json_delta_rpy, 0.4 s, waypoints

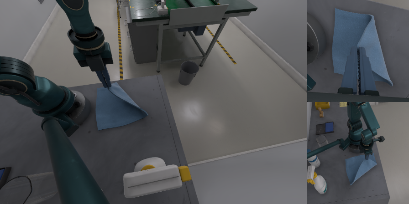R 149 -95 93, -9 8 -99, 78 -61 -13, 2. Camera 53 -364 387, 39 27 -88, 57 -82 0

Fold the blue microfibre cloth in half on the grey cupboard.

{"arm": {"position": {"x": -19.9, "y": 49.1, "z": -11.8}, "rotation": {"roll": -0.1, "pitch": 5.7, "yaw": -17.6}, "grip": 0.05}}
